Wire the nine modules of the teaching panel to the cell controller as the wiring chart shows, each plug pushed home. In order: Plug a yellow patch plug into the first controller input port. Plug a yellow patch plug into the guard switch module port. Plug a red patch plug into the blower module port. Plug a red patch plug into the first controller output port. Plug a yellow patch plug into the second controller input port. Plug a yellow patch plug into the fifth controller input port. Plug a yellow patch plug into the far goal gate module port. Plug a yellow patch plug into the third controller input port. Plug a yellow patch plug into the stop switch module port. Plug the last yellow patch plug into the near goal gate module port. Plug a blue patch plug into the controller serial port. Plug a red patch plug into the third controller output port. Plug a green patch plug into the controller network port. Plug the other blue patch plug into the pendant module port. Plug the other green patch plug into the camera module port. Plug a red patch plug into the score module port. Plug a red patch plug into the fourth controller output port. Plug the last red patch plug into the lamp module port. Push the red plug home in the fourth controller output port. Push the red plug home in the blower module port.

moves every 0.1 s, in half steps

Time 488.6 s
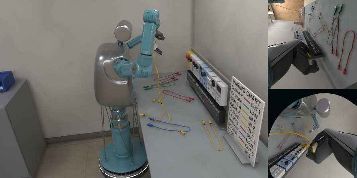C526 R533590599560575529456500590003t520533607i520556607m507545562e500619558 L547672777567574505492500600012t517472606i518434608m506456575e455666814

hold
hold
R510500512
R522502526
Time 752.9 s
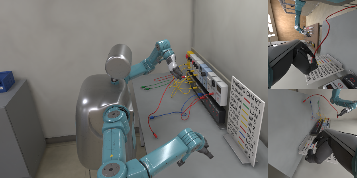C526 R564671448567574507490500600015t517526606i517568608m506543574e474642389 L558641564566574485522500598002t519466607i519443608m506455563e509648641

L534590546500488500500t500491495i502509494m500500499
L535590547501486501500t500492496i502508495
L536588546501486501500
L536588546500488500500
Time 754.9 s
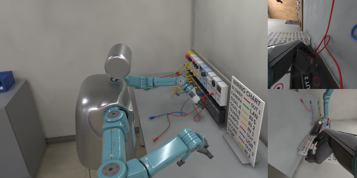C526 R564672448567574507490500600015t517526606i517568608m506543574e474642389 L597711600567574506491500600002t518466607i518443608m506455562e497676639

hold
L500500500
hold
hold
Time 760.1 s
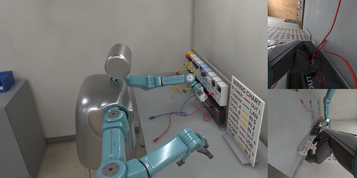C526 R564672448567574507490500600015t517526606i517568608m506543574e474642389 L608711600559581504494500600008t518470607i518436608m506457576e511673630

L483506500501496493500
L466508501502494486500t500498500i500503500m500499499
L465508499501496484500t500496500i501505500m500500498
L474504498500498489500i501505500
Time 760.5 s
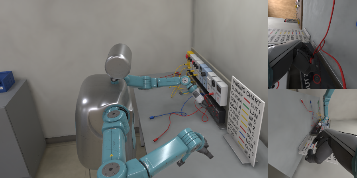C526 R563672448567574507490500600015t517526606i517568608m506543574e474642389 L602712601565576506491499600006t518468607i518438608m506456576e502676636

L487504499t500497500i501505500
Lt500498500i500505500
Lt500498500i500505500
L503500500t500498500i500503500
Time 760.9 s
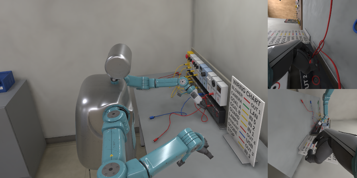C526 R564672448567574507490500600015t517526606i517568608m506543574e474642389 L601712600567574507491500600000t518465607i519444608m506457575e500677637

Lt500497500i500499500
Lt500501499i500501499
L504498501t500496496i501507496m500500498
L507498501t501490493i502513493m500500497
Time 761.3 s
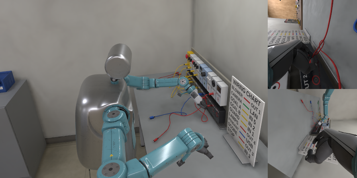C526 R564672448567574507490500600015t517526606i517568608m506543574e474642389 L601712600567574506491500600000t518464606i519445607m506457574e501677637

L510496501t502487493i503514492m500500497
L510496501t502486493i503514492m500500497
L511498503t501486493i501514492m500500497
L514498502m500500497
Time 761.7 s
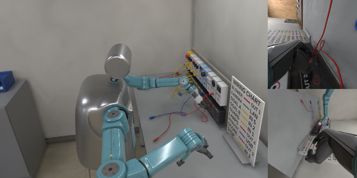C526 R563672448567574507490500600015t517526606i517568608m506543574e474642389 L602712600566575506491500600000t518462604i519448606m506457570e501677636

L517498502m500500497
L518498504m500500497
L518496504
L521496504m500500497
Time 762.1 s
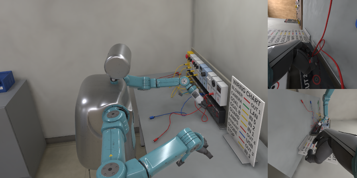C526 R563671448567574507490500600015t517526606i517568608m506543574e474642389 L603712600566575506491500600000t518462604i520448606m506457567e502677635

hold
hold
L513496504m500499498
L509498503t500491497i501507496m500500501
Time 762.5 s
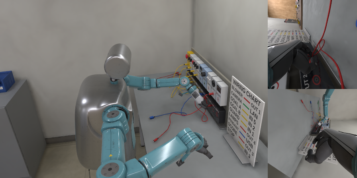C526 R563671448567574507490500600015t517526606i517568608m506543574e474642389 L603712600566575506491500600000t519462604i520448606m506456564e502677635

L504498501500500500500t499502501i499496500m500500506
L499498501t499507503i497488501
L487492499t499510502i496486501m500500506
L470482496t499510502i497488501m500500505e475488526
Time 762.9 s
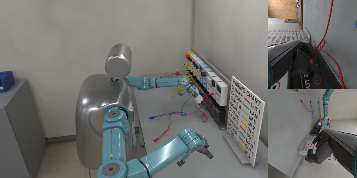C526 R564672448567574507491500600015t517526606i517568608m506543574e474642389 L602712600567574506491500600006t518468606i518438607m506457570e501677637

L448466494500500500500t499505500i499496500m500500504
L436452494t500501500
L435440493
L440428493i500501500
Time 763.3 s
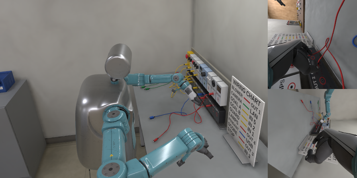C526 R564672448567574507490500600015t517526606i517568608m506543574e474642389 L589702599567574507490499600012t518472606i517434607m506457574e492672645

L450418494
L457410495
L460408495
L457412495
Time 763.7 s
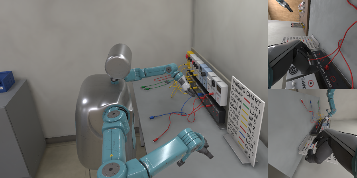C526 R564672448567574507490500600015t517526606i517568608m506543574e474642389 L579683598567574507491499600012t518472606i517434607m506457574e487664651

L445428494
L435448493
L438474493
L448494494
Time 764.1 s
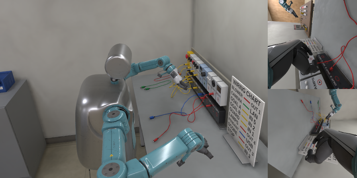C526 R563672448567574507490500600015t517526606i517568608m506543574e474642389 L567672597567574507490499600012t518472606i517434607m506457574e479656656

L470502496
L490502499
L500500500
hold
hold
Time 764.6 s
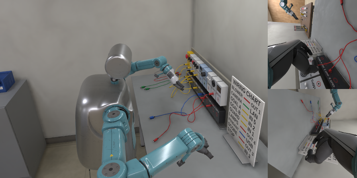C526 R564672448567574507490500600015t517526606i517568608m506543574e474642389 L563672596567574507491500600012t518472606i517434607m506457574e476654657

hold
hold
L501500501
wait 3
B502504500
B507515500
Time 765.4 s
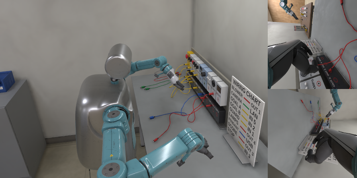C526 R564672448567574507490500600015t517526606i517568608m506543574e474642389 L563672597567574507491499600012t518472606i517434607m506457574e476654658

B513529500
B519540500
L502502507 B522546500
B521545500
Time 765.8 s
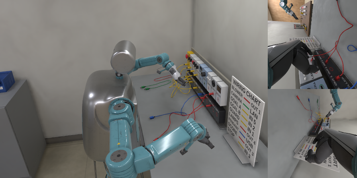C526 R570672465567574507490500600015t517526606i517568608m506543574e480642406 L569672614567574507491500600012t518472606i517434607m506457574e482654674

B517538500
B512526501
B505511501
hold
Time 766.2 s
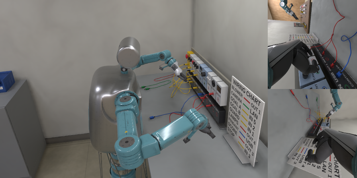C526 R575672479567574506490500600015t517526606i517568608m506543574e485642419 L574672628567574506491500600012t518472606i517434607m506457574e486654687

hold
hold
hold
hold
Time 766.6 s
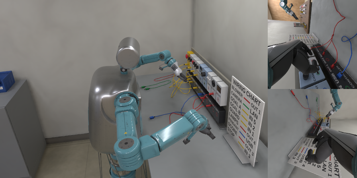C526 R574672477567574507490500600015t517526606i517568608m506543574e484642418 L573672626567574507491500600012t518472606i517434607m506457574e486654686

hold
L495502511500494500500t500502500i500498500
L491506527500486500500
L483508541500476500500
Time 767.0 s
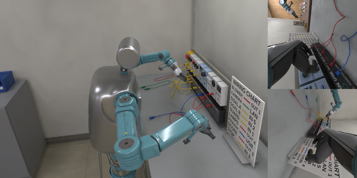C526 R574672477567574507490500600015t517526606i517568608m506543574e484642418 L572673629566574510486500599014t518473606i517433607m506457574e483652687

L479510551500470500500
L475512559500468500500
L473512563500466500500
L473512566500464500500
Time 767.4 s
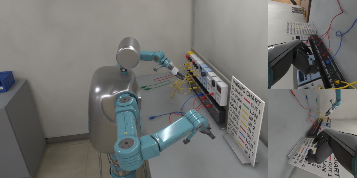C526 R574672477567574507490500600015t517526606i517568608m506543574e484642418 L567675642562574525463500593015t518474606i517432607m506457574e469639689

L475512564500464500500
L473512563500464500500
L475512561500464500500
L475512561500464500500
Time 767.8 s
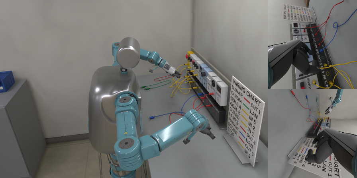C526 R574672477567574507490500600015t517526606i517568608m506543574e484642418 L561677656553574541439500579015t518474606i517432607m506457574e459626687

L475512561500464500500
L475512561500462500500
L475512559500462500500
L474512556500464500500
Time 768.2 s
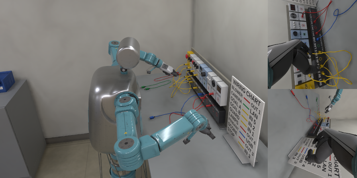C526 R574672477567574507490500600015t517526606i517568608m506543574e484642418 L555680670540574554420500560015t518474606i517432607m506457574e453623685

L474512556500464500500
L476512554500464500500
L476512552500464500500
L476512552500462500500
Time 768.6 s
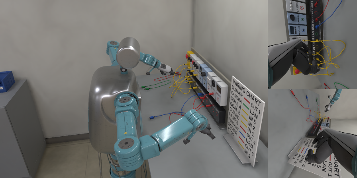C526 R574672477567574507490500600015t517526606i517568608m506543574e484642418 L550683682525574562407501537015t518474606i517432607m506457574e450623684

L476512552501462501500
L477512547501464501500
L476512546500464500500
L476512543500464500500
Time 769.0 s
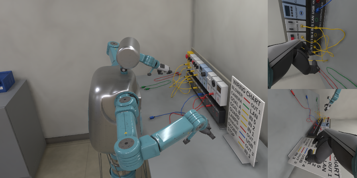C526 R574672477567574507490500600015t517526606i517568608m506543574e484642418 L544685693507574567401500510015t518474606i517432607m506457574e451625685

L476512543500464500500
L477514542499464501500
L477514539500464500500
L477512536501464501500
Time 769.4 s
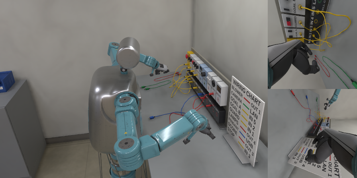C526 R574672477567574507490500600015t517526606i517568608m506543574e484642418 L538688702489575566401501483015t518474606i517432607m506457574e453627686

L477512533501464501500
L478512532500464500500
L478512529500464500500
L478512529500464500500
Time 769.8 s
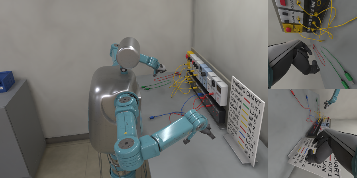C526 R574672477567574507490500600015t517526606i517568608m506543574e484642418 L532690708472575560409500458015t518474606i517432607m506457574e457630687

L478512526500464500500
L479512522501464501500
L479512519501464501500
L481512517500464500500
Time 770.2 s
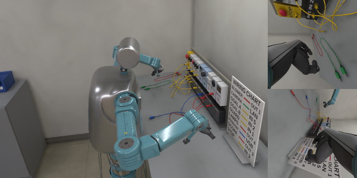C526 R574672477567574507490500600015t517526606i517568608m506543574e484642418 L527693713457574551424500435015t518474606i517432607m506457574e461634688

L481512515500464500500
L479512510500464500500
L479512510500464500500
L479512508500464500500
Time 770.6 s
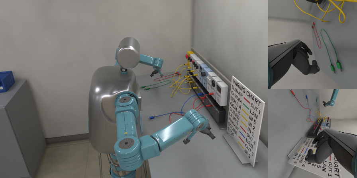C526 R574672477567574507490500600015t517526606i517568608m506543574e484642418 L522696715445575537444500417015t518474606i517432607m506457574e465639689

L482512505501464501500
L482512505501464501500
L480512503499464501500
L479512505500464500500
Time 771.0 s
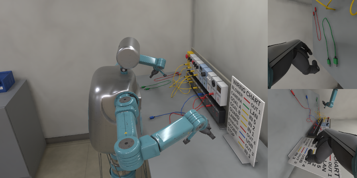C526 R574672477567574507490500600015t517526606i517568608m506543574e484642418 L517698716436574521469500405015t518474606i517432607m506457574e470643689

L480512503500464500500
L480512503500464500500
L482512505500466500500
L485512505500470500500e514504500
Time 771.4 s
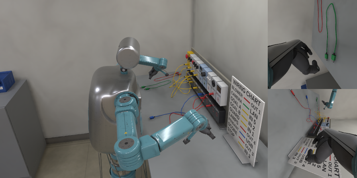C526 R574672477567574507490500600015t517526606i517568608m506543574e484642418 L513701716433575503495500400015t518474606i517432607m506457574e473646689

L489510503500476500500e513496501
L489506503500480500500e513490501
L487514502500480500500e513492501
L486534503500476500500e518496501
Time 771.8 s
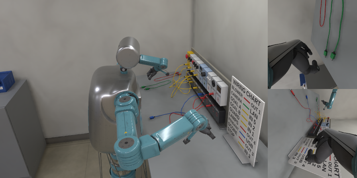C526 R574672477567574507490500600015t517526606i517568608m506543574e484641418 L510703716434575492512500401015t518474606i517432607m506457574e476645689

L486552503500476500500e524504498
L492554503500484500500
L494546500
L497526500500498500500
